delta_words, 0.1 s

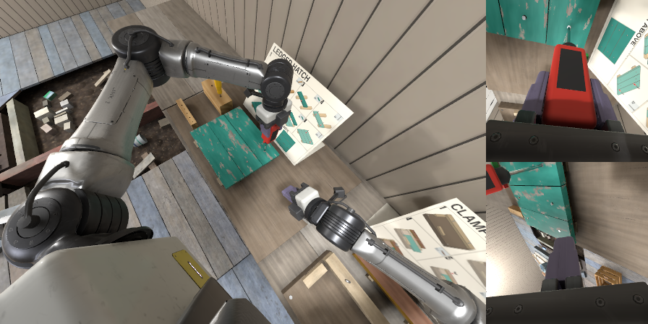R 144 505 106, -39 71 59, 39 71 -59, 0. L 97 464 314, 7 99 -12, 82 0 57, 42. Base. Head 41 68. Camera 709, 0 93 38, 100 0 0

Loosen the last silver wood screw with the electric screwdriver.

R near 1 L left 1 down 14 near 2 cw 1 close 11 B500500500
